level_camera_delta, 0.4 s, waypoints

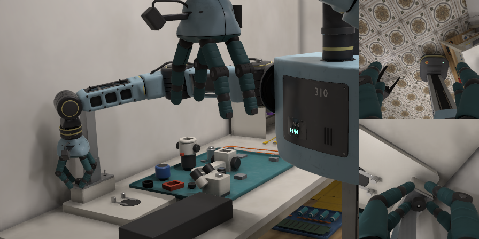R -305 481 1539, 1 99 14, -100 0 6, 14, tips 18 -14 131, 19 16 131, -19 19 131, -19 -21 131. L 35 137 771, 0 100 0, -47 0 88, 112, tips 19 66 131, 19 -66 131, -19 -66 131, -19 66 131. Base. Camera 567, -1 20 98, 100 5 0

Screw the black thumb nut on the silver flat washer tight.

R485500509500606500486t500515493i500478489m500472487r500530487 L500500500500500500500 B500500500
